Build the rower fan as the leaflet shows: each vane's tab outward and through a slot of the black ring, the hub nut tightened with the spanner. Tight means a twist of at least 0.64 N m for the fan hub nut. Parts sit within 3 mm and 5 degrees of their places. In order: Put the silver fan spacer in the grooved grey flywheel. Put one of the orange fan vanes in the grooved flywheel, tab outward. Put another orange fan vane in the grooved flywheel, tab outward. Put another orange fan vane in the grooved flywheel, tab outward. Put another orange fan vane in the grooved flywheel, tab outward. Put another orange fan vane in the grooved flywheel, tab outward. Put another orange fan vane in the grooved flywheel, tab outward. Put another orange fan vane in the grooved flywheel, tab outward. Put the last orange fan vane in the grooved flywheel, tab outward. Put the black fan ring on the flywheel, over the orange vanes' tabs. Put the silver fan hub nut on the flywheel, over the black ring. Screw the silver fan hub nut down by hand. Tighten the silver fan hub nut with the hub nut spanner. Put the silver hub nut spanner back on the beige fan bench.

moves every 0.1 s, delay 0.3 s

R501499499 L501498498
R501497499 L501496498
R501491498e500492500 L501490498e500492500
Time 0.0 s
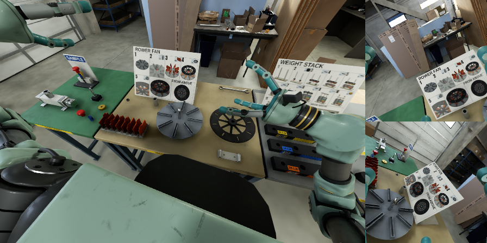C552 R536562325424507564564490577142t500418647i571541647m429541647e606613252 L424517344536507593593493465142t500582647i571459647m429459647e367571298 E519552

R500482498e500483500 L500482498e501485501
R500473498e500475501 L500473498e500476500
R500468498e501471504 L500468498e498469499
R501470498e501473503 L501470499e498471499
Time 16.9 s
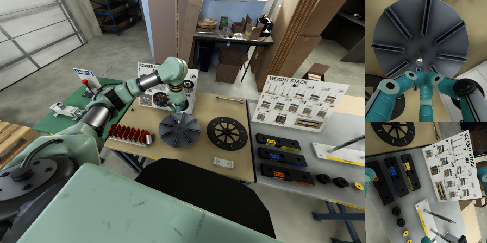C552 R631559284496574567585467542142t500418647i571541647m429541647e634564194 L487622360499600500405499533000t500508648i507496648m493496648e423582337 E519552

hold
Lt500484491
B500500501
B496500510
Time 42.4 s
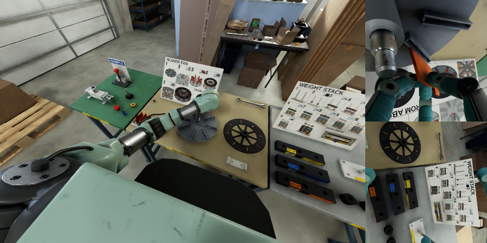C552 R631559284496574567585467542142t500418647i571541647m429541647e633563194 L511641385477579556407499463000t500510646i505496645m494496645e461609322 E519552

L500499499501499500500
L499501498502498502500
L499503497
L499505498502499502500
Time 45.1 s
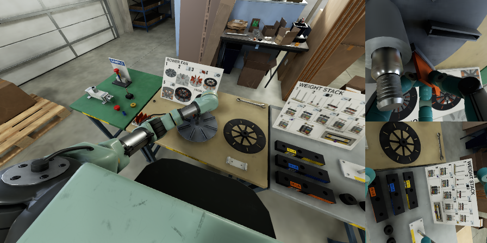C552 R631559284496574567585467542142t500418647i571541647m429541647e634563194 L511647385477583552408498462004t500512647i506495646m493494646e462609322 E519552

L476468496t500504500i507497501
L459477495m496499501
L447487494500501500500t500499500
L439496493500506500500e444513495
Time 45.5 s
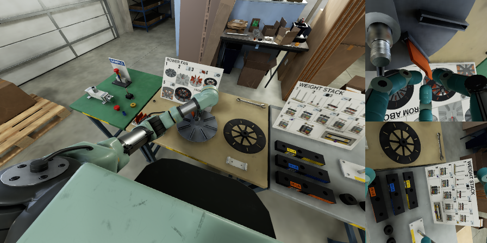C552 R631559284496574567585467542142t500418647i571541647m429541647e633563194 L509638385477583552408498462017t500519646i513491646m487492646e462608323 E519552

L437499493500511500500i501500500m499499500
L437501493500515500500
L438502493500517500500
L438503492500518500500
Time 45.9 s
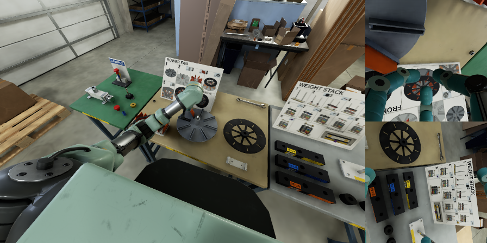C552 R631559284496574567585467542142t500418647i571541647m429541647e633563194 L490634383480583553406499466020t500519646i515491646m485491646e448613321 E519552

L438504492500518500500
L438505493500518499500
L438505493500518499500
L438506493500518499500
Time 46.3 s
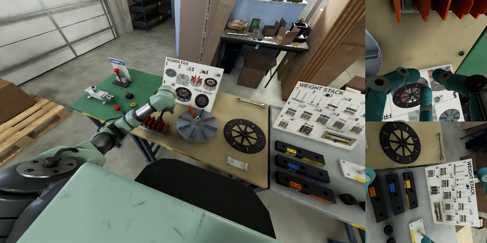C552 R631559284496574567585467542142t500418647i571541647m429541647e634563194 L468635380492582556401499487021t500519646i516491646m484490646e418612317 E519552

L439506493500518499500
L439508493500518499500
L440509494500518499500
L446512494500517499500e461457471
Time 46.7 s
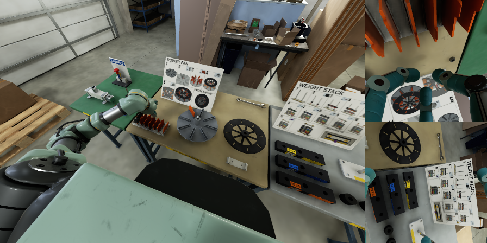C552 R631559284496574567585467542142t500418647i571541647m429541647e634564194 L446638378505583556401499510021t500518646i516491646m484490646e389602306 E519552

L455513495500515499500
L470514496500511500500
L483513498501507500500
L493509499
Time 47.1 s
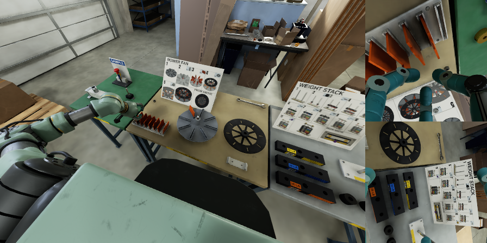C552 R631559285496574567585467542142t500418647i571541647m429541647e634564194 L425642376518583553405500532021t500518646i516491646m484490646e369585294 E519552

L498504499
hold
hold
L502505502
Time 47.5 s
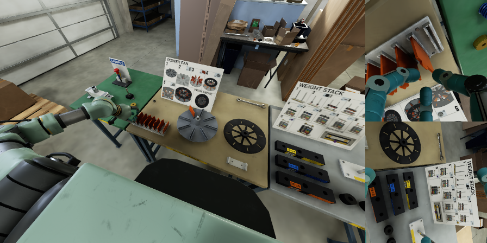C552 R631559285496574567585467542142t500418647i571541647m429541647e634563194 L419647376523582552408500540021t500518646i516491646m484490646e365579290 E519552

L504512506
L504518507
L503518505t500496500i497502500m503502500
L501517502i496502500
L500514500t500496500i496502500m503502500
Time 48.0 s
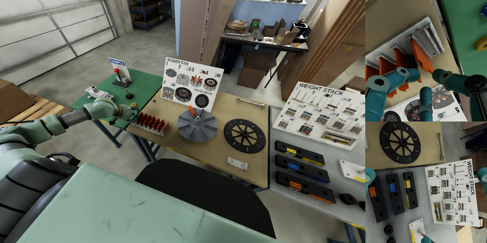C552 R631559285496574567585467542142t500418647i571541647m429541647e634563194 L420649377523582552408500540021t500518646i516491646m484490646e366582291 E519552

L499509499t500496500i496502500m504502500
Lt500496500i496502500m504502500
Lt500496500i496502500m504502500
Lt500496500i496503500m504503500
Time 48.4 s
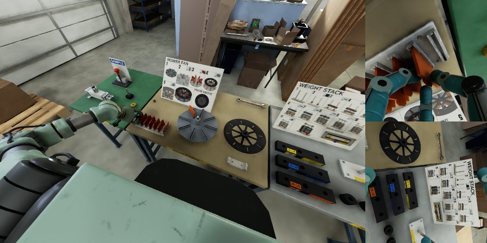C552 R631559285496574567585467542142t500418647i571541647m429541647e634563194 L421656378523582552408500540015t500515646i513492647m486492646e369588291 E519552

Lt500501500i500501500m504503500
L499497499m504503500
L499487499m505504499
L500474499t500494497i493504496m505504496
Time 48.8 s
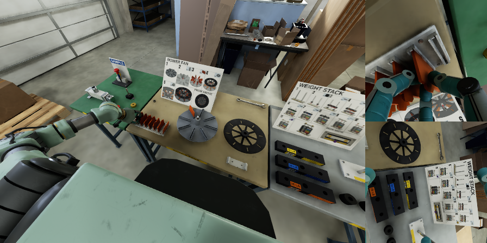C552 R631559285496574567585467542142t500418647i571541647m429541647e634563194 L420657378523582552408500540007t500511647i509494647m490494647e369589291 E519552

L504457498t500484492i482510489m515509489
L511448495501500499500t500477486i474515480m522514481
L520446491t500476485i475516479m524515479
L530451487501500499500t500477486i475516479
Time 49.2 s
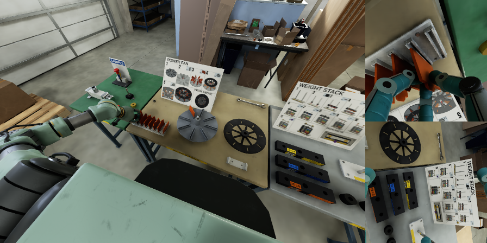C552 R631559285496574567585467542142t500418647i571541647m429541647e634563194 L420651378522582552408500540003t500512647i508495646m494496646e368586291 E519552

L540460483501500499500
L547469480501500499500t500478487m525515479e514519513
L553480478501500499500
L555487478502500499500
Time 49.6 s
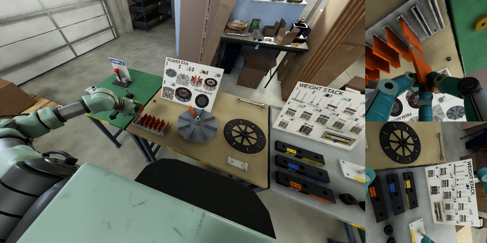C552 R631559285496574567585467542142t500418647i571541647m429541647e634563194 L429633375523581554408500539000t500510646i506496645m495496645e366577293 E519552

L556494477
L556498477
L556502476501501499500
L556504477
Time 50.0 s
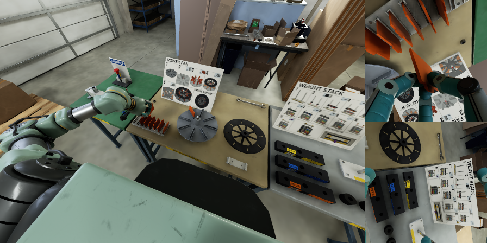C552 R631559285496574567585467542142t500418647i571541647m429541647e634564194 L448626367524580555408500539000t500510646i506495645m495496645e372586299 E519552

L555507477501500499500e554540519
L555508477501500500500e559539516
L555509476502500500500
L555508477
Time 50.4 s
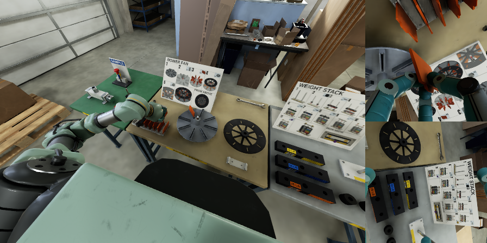C552 R631559285496574567585467542142t500418647i571541647m429541647e634564194 L469627359525579556408501540000t500510646i506495645m495496645e387599307 E519552

L555511477502500499500
L553513477
L546516479501500499500
L537518483
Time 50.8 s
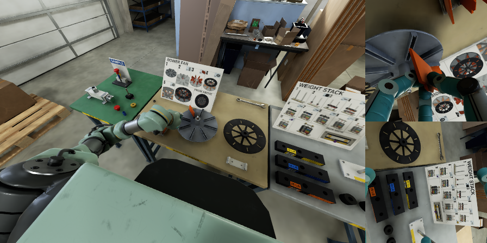C552 R631559285496574567585467542142t500418647i571541647m429541647e634563194 L490630350525578557408500540000t500510646i505496645m495496645e409613312 E519552

L522520490
L509519495
L501513499
hold
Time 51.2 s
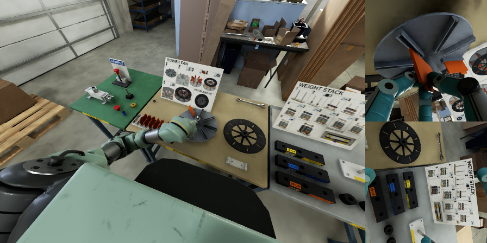C552 R631559285496574567585467542142t500418647i571541647m429541647e634564194 L506637344525577558408500540000t500510646i505496645m495496645e427622310 E519552

hold
L499498499
hold
L499498499501500500500
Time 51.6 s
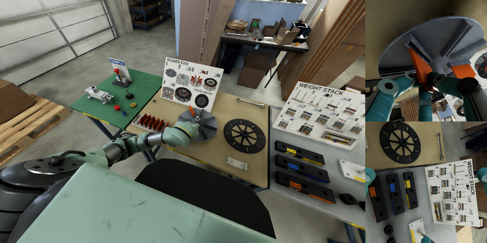C552 R631559285496574567585467542142t500418647i571541647m429541647e634563194 L508641343525577558408500540000t500510646i505496645m495496645e428623308 E519552

L498500499502500501500
L497502499503500501500
L497504499
L497505499
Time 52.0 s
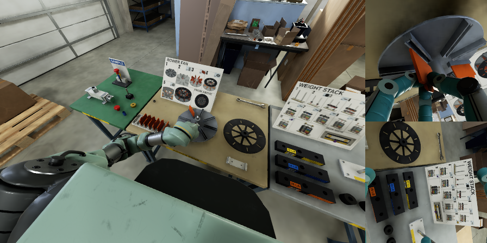C552 R631559285496574567585467542142t500418647i571541647m429541647e634563194 L508641343525577559408500540000t500510646i505496645m495496645e428623308 E519552

L498505499
L498504498
L498502498500500501500
L498501497499500501500
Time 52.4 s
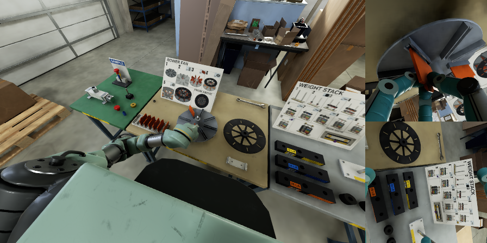C552 R631559285496574567585467542142t500418647i571541647m429541647e634563194 L507643343525576560408498540000t500510646i505496645m495496645e427624307 E519552

L499501499497500501500
L500502500495500502500
L500503502494500502500
L501504502495500502500
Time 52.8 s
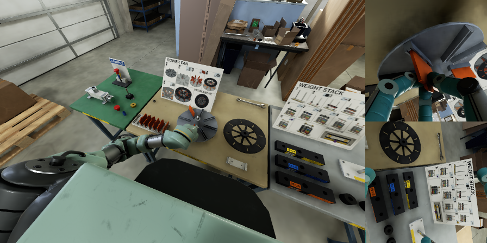C552 R631559285496574567585467542142t500418647i571541647m429541647e634563194 L507644343524576560408497540000t500510646i505495645m495496645e427624307 E519552

L500504502
L500502501499500501500
L499501500
hold
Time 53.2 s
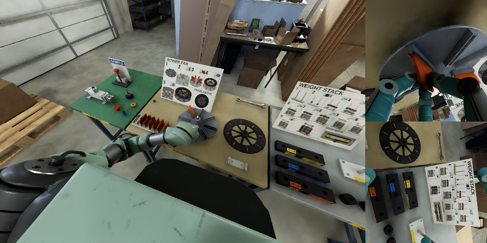C552 R631559285496574567585467542142t500418647i571541647m429541647e634563194 L507646343522581555408498540000t500510646i505495645m495496645e429624308 E519552

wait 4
L498499500
hold
hold
hold
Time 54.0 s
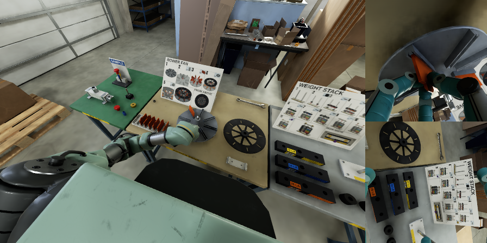C552 R631559285496574567585467542142t500418647i571541647m429541647e634563194 L508647344521581555408497540000t500510646i505495645m495496645e429624308 E519552

L499499499t500489494i487509491m513509491
L500499499t500501500i499500500m501500500
Lt500501500i501499500m499499500
L500496499t500502500i502499500m498499500
L499486499t500503499i503499499m497498499
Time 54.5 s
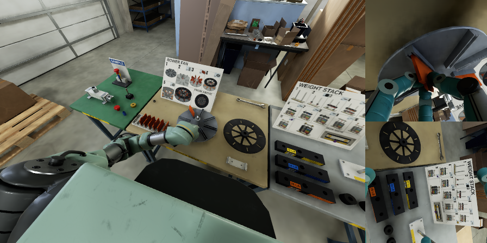C552 R631559285496574567585467542142t500418647i571541647m429541647e634563194 L507647344521581555408497540000t500510646i506495645m495496645e429624308 E519552

L497474500t500507500i506497500m493496500
L487467504t500507500i507497501m492497501
L475468508t500504500
L458477514499500500500t500501500i504499501m496499501
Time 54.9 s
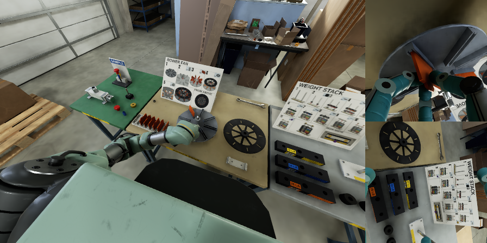C552 R631559285496574567585467542142t500418647i571541647m429541647e634563194 L508644343521581554408497540007t500514646i508494645m492494645e430624308 E519552

L447488518
L440497521
L439501520499500499500
L439502520m499500500
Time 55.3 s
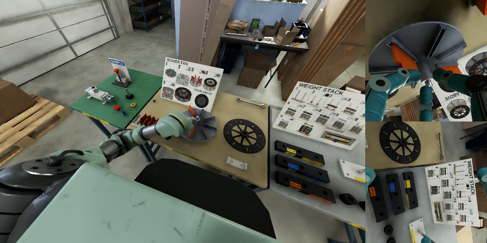C552 R631559285496574567585467542142t500418647i571541647m429541647e633563194 L497634347521581554408498540020t500519646i515491646m485491646e425620312 E519552

L439502520
L440504521e444471477
L440505521e448469476
L440506520e453467476
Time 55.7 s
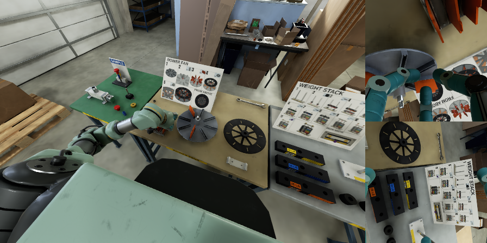C552 R631559285496574567585467542142t500418647i571541647m429541647e634564194 L476635355522582553408499540021t500519646i515491646m484491647e401611309 E519552

L439507520499500499500e458463478
L440508520
L441510520
L447512518
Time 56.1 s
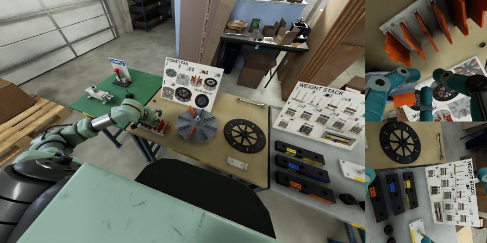C552 R631559285496574567585467542142t500418647i571541647m429541647e634563194 L454637363522582553408499540021t500519646i515491646m484491647e381599300 E519552

L454514515
L469516510
L482516505
L493511501
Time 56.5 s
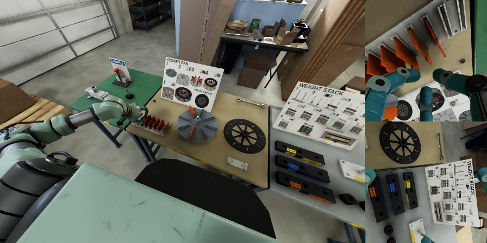C552 R631559285496574567585467542142t500418647i571541647m429541647e634563194 L433642370523582552408500540021t500519646i515491646m484491647e369585293 E519552

hold
hold
hold
hold
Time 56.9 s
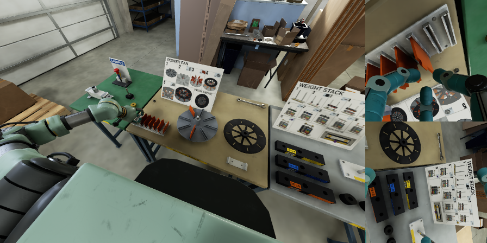C552 R631559285496574567585467542142t500418647i571541647m429541647e634563194 L427647372523582552408500540021t500519646i515491646m484491647e367583291 E519552

hold
L500498499
hold
hold
L500499499
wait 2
L502505503499500500500
L504512506
L504517507499499500500
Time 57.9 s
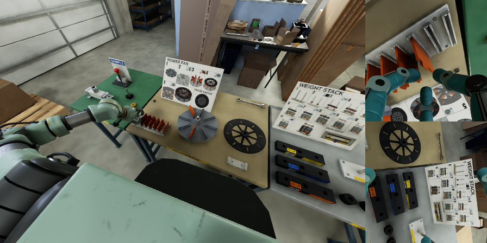C552 R631559285496574567585467542142t500418647i571541647m429541647e634563194 L427647372523582552408500540021t500519646i515491646m484491647e367583291 E519552

L502518505t500497500i497502500m504502500
L500517502t500496500i496502500
L499515500t500496500i496503500m505502500
L499509499t500496500i496503500m505503500
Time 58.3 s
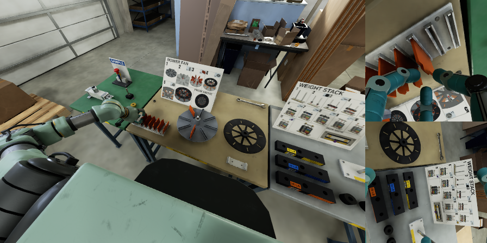C552 R631559285496574567585467542142t500418647i571541647m429541647e634563194 L428651374523583551408501540021t500519646i515491646m484491647e369587292 E519552

Lt500496500i496503500m505503500
Lt500496500i495502500m505503500
Lt500496501i495502500m505503500
Lt500501500i499500499m505503499
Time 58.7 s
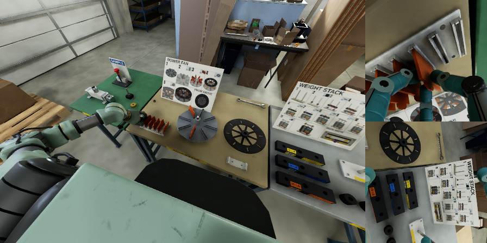C552 R631559285496574567585467542142t500418647i571541647m429541647e634563194 L428657375522583551408501539012t500515646i512494647m489493647e371591292 E519552

L499497499t500495497i494505496m507505495
L499487499t500486491i484511488m517511487
L501473499t500478487i474515480m525515479
L507456498t500477486i473515478m526515477e494482506
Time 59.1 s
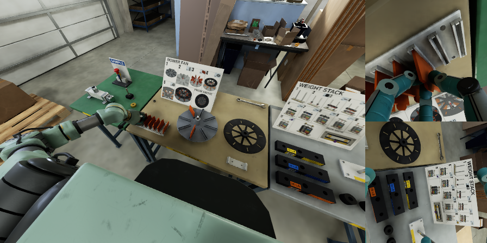C552 R631559285496574567585467542142t500418647i571541647m429541647e634563194 L428657375522583551408500539005t500512648i508495647m493495648e371591292 E519552

L516447495500501500500t500478487m525515478
L528448491501506500500
L540456488501513499500i475515479
L550469486502518499500
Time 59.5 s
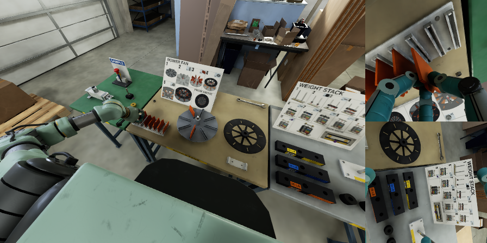C552 R631559285496574567585467542142t500418647i571541647m429541647e634563194 L429649375522583551408500539000t500511646i506496645m495496646e370587293 E519552

L556480484502521498500
L559490483502521498500
L560497483502522498500
L561501483502522498500e533530519
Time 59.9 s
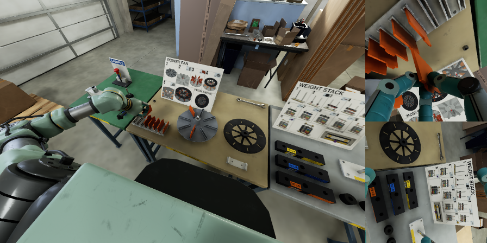C552 R631559285496574567585467542142t500418647i571541647m429541647e634563194 L442632371529582549414500551000t500510646i506496645m495496645e371584297 E519552

L561503483501522498500e536530519
L560506483501522498500
L558509484501521498500
L552513485501520497500
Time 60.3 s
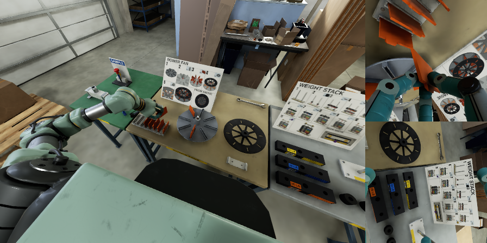C552 R631559285496574567585467542142t500418647i571541647m429541647e634563194 L465630365543580541431500572000t500510646i506496645m495496645e380592304 E519552

L543517488501517497500
L526520492501511498500
L511520496501506499500
L501513498
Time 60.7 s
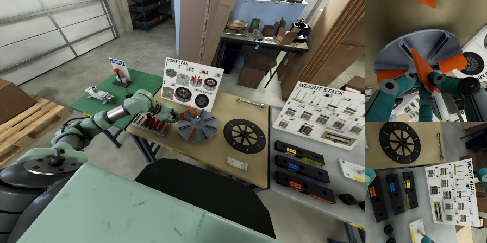C552 R631559285496574567585467542142t500418647i571541647m429541647e634564194 L487634359555579529453501588000t500510646i506496645m495496645e393602311 E519552

hold
hold
hold
hold
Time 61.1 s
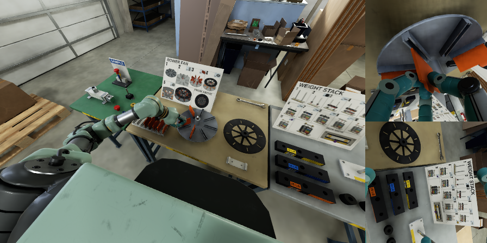C552 R631559284496574567585467542142t500418647i571541647m429541647e634564194 L494641357559577523463500593000t500510646i506496645m495496645e398607310 E519552

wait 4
L498500500500500501500
L498501500500499502500
L498503500499498502500
L498505500
L498506499
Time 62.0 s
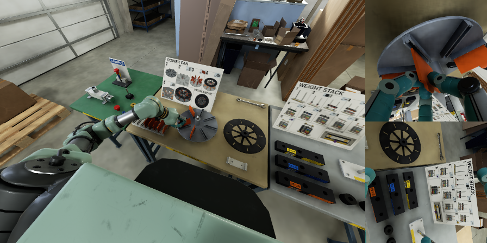C552 R631559285496574567585467542142t500418647i571541647m429541647e634564194 L494642357558578523463500593000t500510646i506496645m495496645e398607310 E519552

L498505499
L498503498e502505497
L497501498500500501500
L497501498500500502500
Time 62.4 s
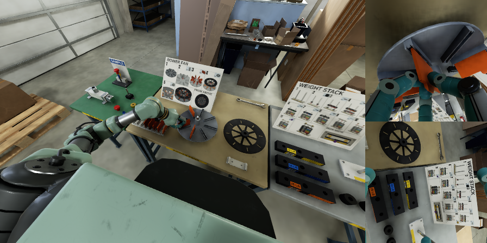C552 R631559285496574567585467542142t500418647i571541647m429541647e634564194 L493644357557579523461500592000t500510646i506496645m495496645e399608310 E519552

L499501500499500504500
L501503501498500505500
L502504501498500506500
L501503501498500505500
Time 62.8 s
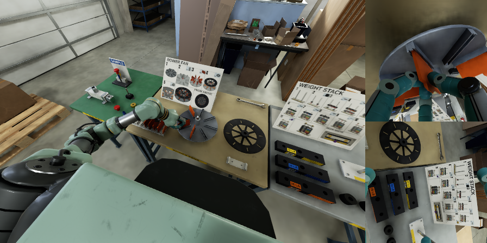C552 R631559285496574567585467542142t500418647i571541647m429541647e634564194 L493644357556580523461500592000t500510646i506496645m495496645e399608309 E519552

L501503500
hold
L499501499
hold
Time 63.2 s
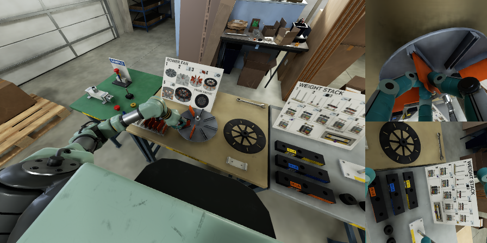C552 R631559285496574567585467542142t500418647i571541647m429541647e634563194 L494646357550584521462500592000t500510646i506496645m495496645e402608312 E519552

hold
L499499499t500489494i486508491m514508491
Lt500499500i499500500m501500500
L499498498t500501500i501499500m499499500
L499496498t500503500i502499500m498499500
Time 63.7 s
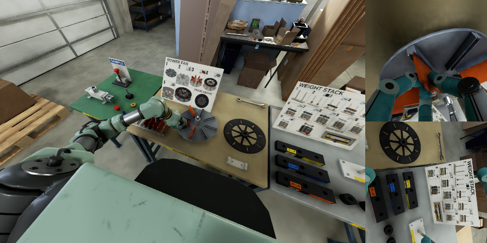C552 R631559285496574567585467542142t500418647i571541647m429541647e634563194 L494647357550584521461500592000t500510646i506496645m495496645e403608313 E519552

L499486499t500503499i503499499m497499499
L498474500t500507500i507497500m492496500
L488467502500496500500t500507500i507497500m492496500
L476467504500490500500t500503501i506497501m493497501
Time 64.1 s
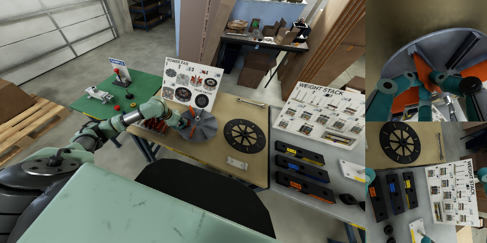C552 R631559285496574567585467542142t500418647i571541647m429541647e634564194 L494646357550584521461500592006t500513646i508494646m493494646e403608313 E519552

L459477508500484500500i504498501
L447489510500481500500e464484483
L439500511500480500500e461486476
L438504511500479500500m499500500e463485475
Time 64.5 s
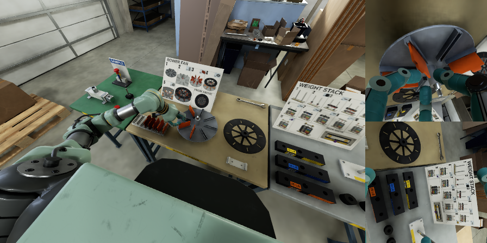C552 R631559284496574567585467542142t500418647i571541647m429541647e634564194 L489635358548584525454500589020t500519647i514491646m485491646e399602315 E519552

L439506511499479500500e465482476
L440507512499479501500e469481477
L440510512500479501500
L442512511500479501500
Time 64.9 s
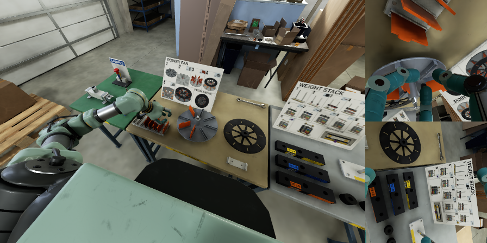C552 R631559285496574567585467542142t500418647i571541647m429541647e634563194 L467635363540584536433500574021t500519647i516491647m484491647e385596308 E519552

L447515510500481500500
L455517509500483500500
L470518505500488500500
L484517502500492501500
